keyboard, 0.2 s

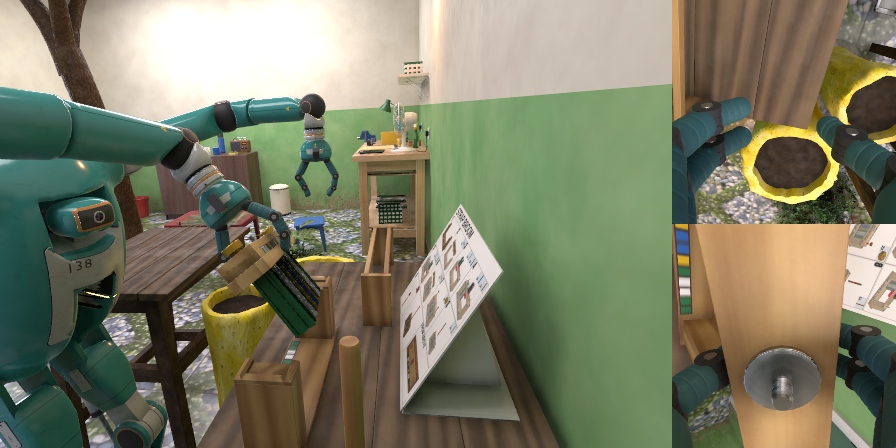R -131 232 630, 59 79 -16, 81 -57 15, 53, tips 0 -36 145, 12 34 146, -12 34 146. L -64 221 1125, 0 100 0, -100 0 -2, 46, tips 0 32 145, 12 -31 146, -12 -31 146. Base. Camera 504, -2 28 96, 100 6 0

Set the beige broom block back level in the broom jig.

R> d3 r2 w3 i2 e2 j4 x15
